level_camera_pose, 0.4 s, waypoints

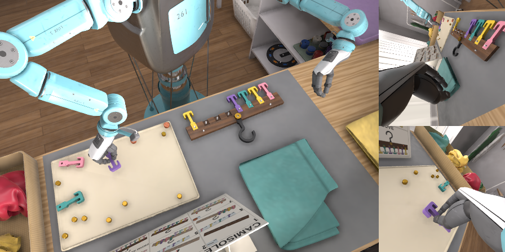R -304 812 338, 5 100 4, -79 7 -61, 0, tips 17 37 124, 16 56 125, 7 45 63. L 422 734 539, 18 86 -47, 86 10 51, 10, tips 15 -34 124, 21 -59 125, 4 -59 125. Base. Camera 880, -4 87 49, 100 5 0
R424703334505600504421507439000t500500500i500500500m500500500 L606683385518586453586510551010t500500500i500500500m500500500 B500500500

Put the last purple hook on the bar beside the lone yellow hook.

R436699336506599511455513411000t502522491i504479490
